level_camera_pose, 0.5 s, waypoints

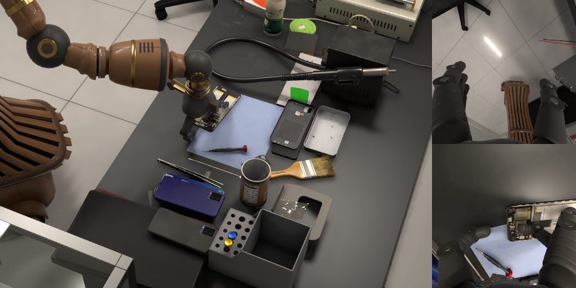R -12 1432 1225, 2 100 4, 52 -5 85, 43, tips 0 -31 129, 23 99 132, 0 30 131, -23 100 131. L -128 1246 2045, 0 100 0, 37 0 -93, 126, tips 0 76 145, 23 -74 147, 0 -74 147, -23 -74 147. Camera 1438, 2 77 63, 100 -2 0
R497858556502600504552495585043t500500500i500500500m500500500r500500500 L468812761500600500537500407126t500500500i500500500m500500500r500500500

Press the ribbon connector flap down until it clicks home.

R498856558502600504552495585043t500499500i500503497r500503497
